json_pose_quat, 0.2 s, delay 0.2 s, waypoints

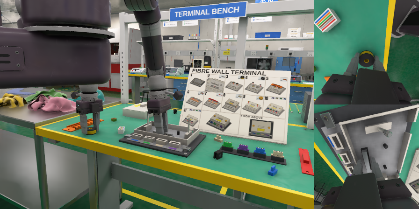R 425 101 40, 6 -12 -99, 87 50 -1, 28. L 213 309 17, -1 0 -100, -97 -26 1, 43. Base. Camera -15 -557 308, 52 83 -21, 85 -53 2
{"right": {"position": [0.425, 0.101, 0.040], "rotation": [0.058, 0.499, 0.864, -0.036], "gripper": 0.028}, "left": {"position": [0.213, 0.309, 0.017], "rotation": [0.004, 0.794, -0.608, -0.003], "gripper": 0.043}, "base": [0.000, 0.000, 0.000]}

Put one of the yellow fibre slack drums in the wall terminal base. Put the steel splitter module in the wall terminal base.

{"right": {"position": [0.426, 0.101, 0.040], "rotation": [0.057, 0.498, 0.864, -0.037]}, "left": {"rotation": [0.000, 0.794, -0.608, -0.002], "gripper": 0.033}}
